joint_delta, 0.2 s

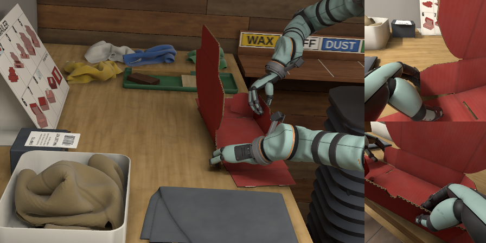R joints 33 58 -59 132 42 -60 100, 355 -87 51, -14 48 -87, 98 18 -5, 0, tips 12 35 104, 18 44 105, 4 46 105. L joints 26 61 -49 109 34 -26 103, 470 177 24, 10 -74 -67, -98 -18 5, 44, tips 13 -11 105, 18 -68 105, 3 -68 105. Torso joints 260. Base. Camera 615 1386 645, -2 -92 -40, -100 -1 7

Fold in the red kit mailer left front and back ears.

R516510482501498516501500t504529484i498484492m500490495 L469497525522480479517501t500500500i500500500m500500500 B500500500
